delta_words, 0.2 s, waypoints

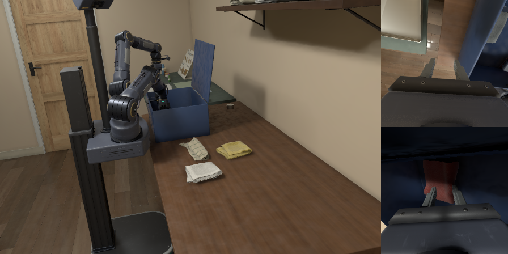R -207 646 1976, 12 81 -57, -17 58 80, 40. L -264 469 2372, 0 100 0, 28 0 -96, 48. Base. Camera 711, -3 33 94, 100 8 0

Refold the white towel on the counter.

R right 2 up 22 near 3 tipaway 4 tipleft 1 open 3 L right 0 tipaway 0 B500500500
